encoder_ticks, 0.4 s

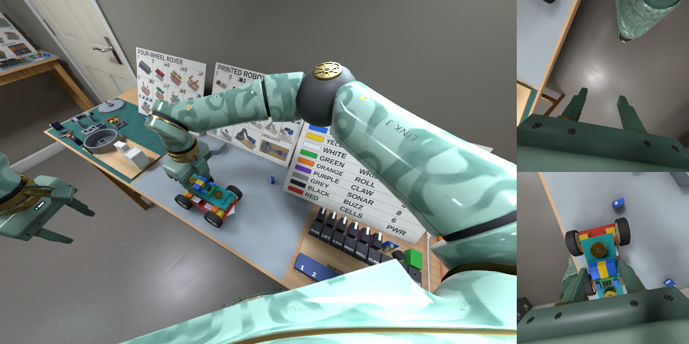R joints 99 -5 -105 73 -110 91 4, 456 82 119, 0 0 -100, 73 -69 0, 55. L joints 119 75 -123 121 -118 93 -97, 382 359 143, 0 0 -100, -91 41 0, 55. Torso joints 357. Base. Camera 133 -18 536, 60 -15 -78, -24 -97 0
3172,1988,851,2882,801,3082,2090,55,3407,2898,643,3427,704,3106,945,55,357,0,0,2048

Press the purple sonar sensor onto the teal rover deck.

3203,1993,864,2892,815,3105,2081,55,3407,2898,643,3427,704,3106,945,55,357,0,0,2048
